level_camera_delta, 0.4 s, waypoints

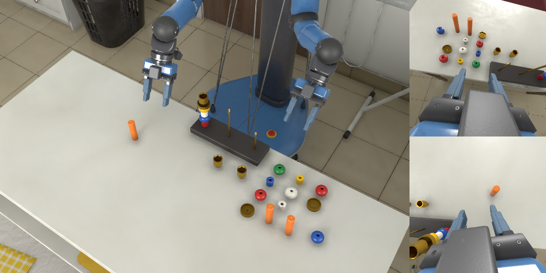R -197 1071 1009, -20 86 -46, -93 -2 37, 56. L 229 1068 899, -40 70 -58, -82 0 57, 54. Camera 1217, -3 78 62, 100 4 0

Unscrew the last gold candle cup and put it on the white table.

R600459492541473488500 L500500500500500500500
